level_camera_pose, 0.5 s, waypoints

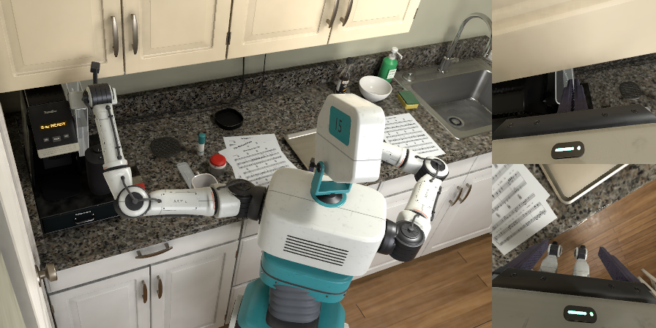R 447 1338 1293, 0 100 0, 97 0 -24, 128. L -378 1069 1331, -34 65 67, 91 6 41, 3. Base. Camera 1402, 8 69 72, 99 -12 0
R612835573500600500597500476128 L405767583466565567591506541003 B500500500

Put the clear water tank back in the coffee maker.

R612835573500600500597500477128 L404767585467568565591505541000
